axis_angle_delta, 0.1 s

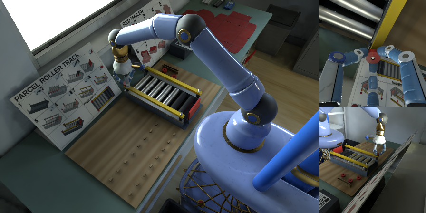R 640 27 120, -1 -1 -100, 12 99 -1, 22, tips 0 -18 145, 17 8 146, -17 11 145. Base. Camera 78 549 900, 35 -50 -79, -82 -57 0

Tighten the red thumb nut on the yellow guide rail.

position: 0.0 0.0 0.2; rotation: -0.01 -0.01 -1.00 30.0; gripper: 0.7; thumb: 0.0 1.2 -0.6; index: -2.1 -0.8 -1.1; middle: 1.8 -1.2 -1.1
base: 0.0 0.0 0.0
